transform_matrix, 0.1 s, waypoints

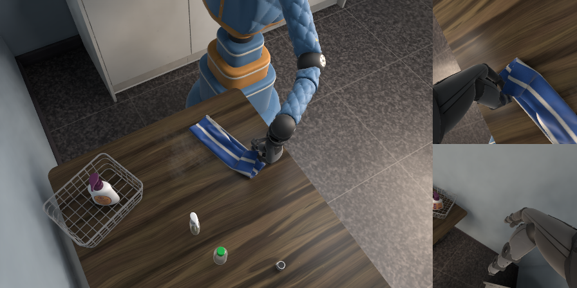R 596 52 1327, 0 0 -100, 100 0 0, 96, tips 17 -13 122, 29 106 123, 6 107 125, -18 107 121. L 318 597 796, 15 -69 -71, 14 -69 71, 0, tips 19 -39 124, 24 -54 124, 6 -38 69, -13 -41 66. Camera 765 1052 1905, -26 -42 -87, -87 50 2
right matrix: 0.000 1.000 0.003 0.596 1.000 0.000 -0.003 0.052 -0.003 0.003 -1.000 1.327; gripper: 0.096; thumb: 0.017 -0.013 0.122; index: 0.029 0.106 0.123; middle: 0.006 0.107 0.125; ring: -0.018 0.107 0.121
left matrix: 0.979 0.141 0.147 0.318 0.204 -0.691 -0.693 0.597 0.004 0.709 -0.705 0.796; gripper: 0.000; thumb: 0.019 -0.039 0.124; index: 0.024 -0.054 0.124; middle: 0.006 -0.038 0.069; ring: -0.013 -0.041 0.066

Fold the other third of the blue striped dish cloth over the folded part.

right matrix: 0.000 1.000 -0.001 0.596 1.000 0.000 -0.001 0.052 -0.001 -0.001 -1.000 1.326
left matrix: 0.979 0.140 0.149 0.318 0.204 -0.692 -0.693 0.612 0.006 0.708 -0.706 0.797; thumb: 0.020 -0.039 0.123; middle: 0.006 -0.037 0.070
